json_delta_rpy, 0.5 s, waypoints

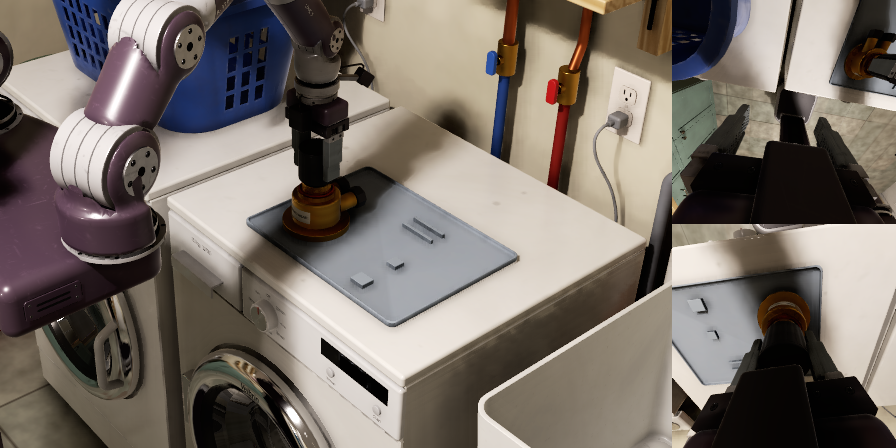R 503 -56 119, 0 0 -100, -6 100 0, 58. L 410 184 291, 0 0 -100, 0 -100 0, 94. Base. Camera -493 -1236 1031, 55 62 -55, 76 -65 2

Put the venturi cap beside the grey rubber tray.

{"right": {"position": {"x": -0.9, "y": 0.4, "z": 36.9}, "rotation": {"roll": 0.0, "pitch": 0.1, "yaw": 0.0}, "grip": 0.51}, "left": {"position": {"x": -0.6, "y": 0.0, "z": 0.3}, "rotation": {"roll": 0.0, "pitch": -0.1, "yaw": 0.0}}, "base": {"forward": -0.1, "left": -0.2, "turn_left": 0.0}}
